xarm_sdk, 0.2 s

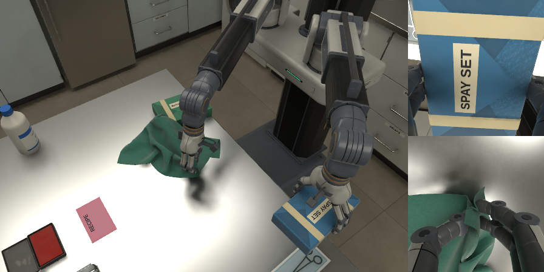R 653 211 927, 14 11 -98, 85 49 17, 0, tips 0 -7 144, 12 7 145, -12 6 145. L 511 561 1051, 0 0 -100, 9 -100 0, 109, tips 0 65 146, 12 -61 148, -12 -61 148. Camera 963 734 1810, -36 -53 -77, -82 57 0
right.set_servo_cartesian([652.6, 210.6, 926.7, 170.1, -1.3, 120.3])
right.set_gripper_position(0)
right.move_thumb(0.0, -6.7, 143.7)
right.move_index(11.5, 6.7, 145.3)
right.move_middle(-11.5, 6.4, 145.0)
left.set_servo_cartesian([511.0, 561.0, 1051.2, 180.0, -0.1, 5.1])
left.set_gripper_position(734)
left.move_thumb(0.0, 64.7, 146.5)
left.move_index(11.5, -61.4, 147.6)
left.move_middle(-11.5, -61.3, 147.5)

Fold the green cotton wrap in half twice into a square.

right.set_servo_cartesian([656.4, 234.7, 928.1, 166.6, -1.9, 120.4])
right.move_thumb(0.0, 1.3, 139.5)
right.move_index(11.5, 0.4, 142.8)
right.move_middle(-11.5, -0.5, 142.0)
left.set_servo_cartesian([511.0, 560.8, 1053.0, 180.0, -0.2, 5.1])
left.set_gripper_position(630)
left.move_thumb(0.0, 51.7, 148.7)
left.move_index(11.5, -48.7, 148.6)
left.move_middle(-11.5, -47.9, 149.4)
